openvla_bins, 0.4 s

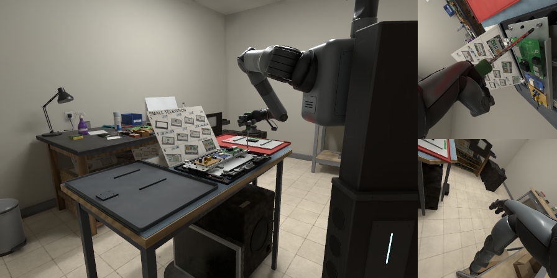R 985 -79 1150, 1 98 22, -20 -21 96, 96, tips 17 -26 116, 31 121 114, 6 122 115, -20 122 111. L 161 -78 1191, -73 29 -62, 64 0 -77, 0, tips 23 -36 94, 25 -43 67, 6 -40 66, -13 -35 59. Base. Camera 370, -1 -98 -22

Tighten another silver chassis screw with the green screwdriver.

128 128 128 128 128 128 255 128 128 128 128 128 128 128 128 128 128 128 128 128 131 128 128 128 127 0 128 128 128 128 128 128 128 128 126 128 126 129 128 128 128
